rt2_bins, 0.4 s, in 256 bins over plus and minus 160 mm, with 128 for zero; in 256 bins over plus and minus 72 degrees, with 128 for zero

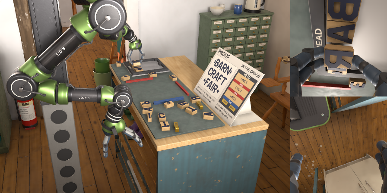R 108 -224 96, 27 -3 -96, 96 -11 27, 126, tips 0 -75 146, 12 74 147, -12 74 147. L 432 729 73, -1 -17 -99, 100 2 -1, 45, tips 0 31 145, 12 -31 147, -12 -31 147. Base. Camera -106 -1243 876, 26 85 -47, 96 -29 -1

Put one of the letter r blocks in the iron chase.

0 128 128 128 128 128 128 0 128 128 128 128 128 128 128 128 128 128 130 121 128 128 128 194 128 128 128 128 128 128 128 128 128 128 128 128
